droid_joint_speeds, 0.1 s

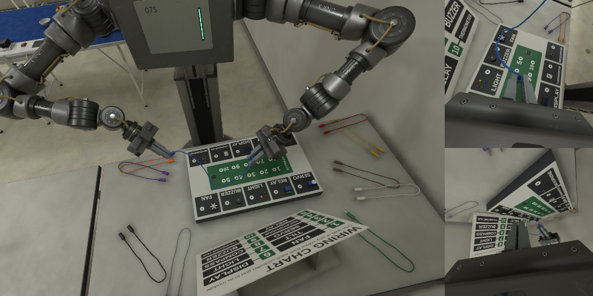R joints 65 49 -96 132 -24 -29 74, 410 -84 169, 30 70 -64, -92 39 -1, 2. L joints 88 58 -124 120 -17 -1 -115, 443 208 144, 18 -67 -72, -97 -25 0, 11. Torso joints 796. Base. Camera 862 130 831, -57 -2 -82, 5 100 -6

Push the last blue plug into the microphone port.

[0.01, -0.01, 0.00, 0.01, -0.01, -0.01, 0.02, 1.00, -0.01, 0.02, -0.01, 0.00, 0.01, 0.01, -0.02, 1.00, 0.000, 0.000, 0.000, 0.00]
